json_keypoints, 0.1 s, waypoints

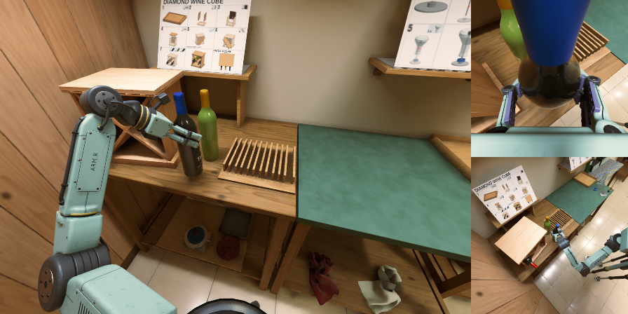R 764 87 195, 42 -64 -64, -84 -55 0, 72. Base. Camera 242 -10 510, 77 -9 -63, -11 -99 0
{"arm": {"points": [714.2, 163.9, 272.2, 802.7, 112.0, 194.8, 725.6, 61.8, 195.0]}, "base": [0.0, 0.0, 0.000]}

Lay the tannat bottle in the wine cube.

{"arm": {"points": [711.4, 164.6, 276.4, 796.3, 110.1, 199.5, 727.1, 65.0, 199.4]}, "base": [0.2, -0.2, 0.000]}
